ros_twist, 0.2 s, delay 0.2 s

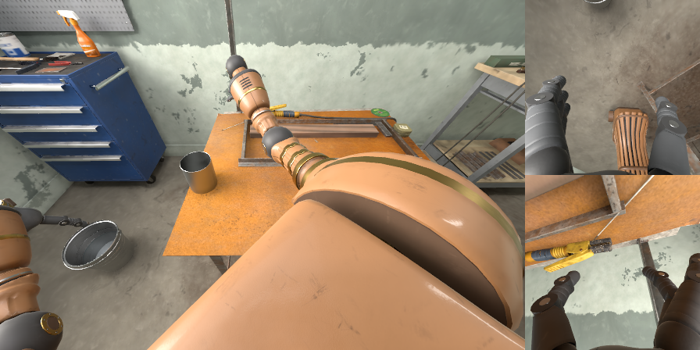R 756 -623 124, 35 -53 -77, 84 54 1, 94, tips 0 -59 145, 23 103 129, 0 53 146, -23 102 129. L 699 237 -6, 0 0 -100, 0 -100 0, 126, tips 0 76 145, 23 -74 147, 0 -74 147, -23 -74 147. Camera 106 -56 513, 47 -48 -74, -71 -70 0

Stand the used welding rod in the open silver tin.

right_twist: {linear: {x: 0.027, y: 0.101, z: -0.056}, angular: {x: 0.29, y: -0.03, z: -0.35}}
right_gripper: {position: 0.063}
right_thumb: {thumb_x: 0.000, thumb_y: 0.025, thumb_z: 0.000}
right_index: {index_x: 0.000, index_y: 0.000, index_z: 0.000}
right_middle: {middle_x: 0.000, middle_y: -0.042, middle_z: -0.049}
right_ring: {ring_x: 0.000, ring_y: 0.000, ring_z: 0.000}
left_twist: {linear: {x: 0.000, y: 0.000, z: 0.000}, angular: {x: 0.00, y: 0.00, z: 0.00}}
left_gripper: {position: 0.126}
left_thumb: {thumb_x: 0.000, thumb_y: 0.000, thumb_z: 0.000}
left_index: {index_x: 0.000, index_y: 0.000, index_z: 0.000}
left_middle: {middle_x: 0.000, middle_y: 0.000, middle_z: 0.000}
left_ring: {ring_x: 0.000, ring_y: 0.000, ring_z: 0.000}
